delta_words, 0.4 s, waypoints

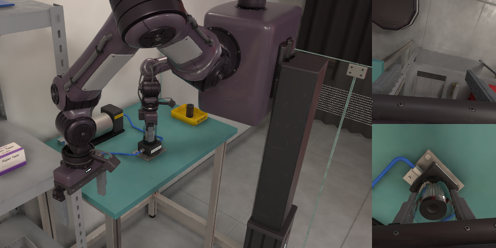R -105 747 1275, 0 100 0, 20 0 -98, 55. L -204 574 646, 0 100 0, -50 0 -87, 110. Base. Camera 831, 3 47 88, 100 -6 0

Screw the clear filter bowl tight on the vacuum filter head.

R right 2 up 1 cw 5 close 6 L right 1 tipaway 0 B500500500
